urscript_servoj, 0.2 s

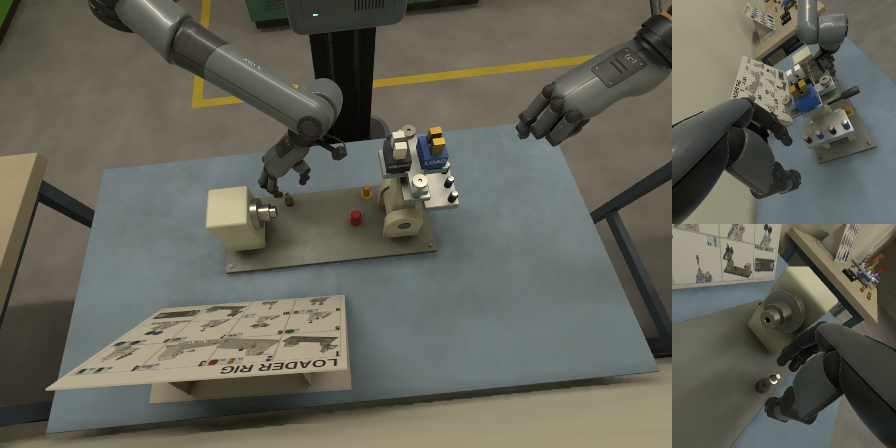R joints 99 57 -104 107 -103 93 -39, 486 -179 95, 0 0 -100, 31 -95 0, 46, tips 17 18 124, 26 78 125, 6 82 125, -13 40 67. L joints 73 73 -40 88 118 -88 -37, 590 243 343, 0 0 -100, -26 97 0, 19, tips 16 -22 124, 26 -71 125, 6 -44 75, -13 -40 66. Torso joints 559. Base. Camera 882 -75 752, -40 -1 -92, 10 99 -5
servoj([1.7327, 0.9983, -1.8198, 1.8719, -1.7982, 1.6185, -0.6841]) # right
rq_move(134) # right
set_thumb([0.017, 0.018, 0.124]) # right
set_index([0.026, 0.078, 0.125]) # right
set_middle([0.006, 0.082, 0.125]) # right
set_ring([-0.013, 0.040, 0.067]) # right
servoj([1.2763, 1.2710, -0.6989, 1.5289, 2.0650, -1.5311, -0.6440]) # left
rq_move(204) # left
set_thumb([0.016, -0.022, 0.124]) # left
set_index([0.026, -0.071, 0.125]) # left
set_middle([0.006, -0.044, 0.075]) # left
set_ring([-0.013, -0.040, 0.066]) # left
set_torso([0.559])
set_base([0.000, 0.000, 0.0000])

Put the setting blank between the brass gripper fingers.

servoj([1.7284, 1.0124, -1.8255, 1.8741, -1.8094, 1.6082, -0.6915]) # right
rq_move(162) # right
set_thumb([0.017, 0.019, 0.124]) # right
set_index([0.026, 0.073, 0.125]) # right
set_middle([0.006, 0.070, 0.125]) # right
set_index([0.025, -0.071, 0.125]) # left
set_ring([-0.013, -0.040, 0.067]) # left
set_base([0.000, 0.000, -0.0001])
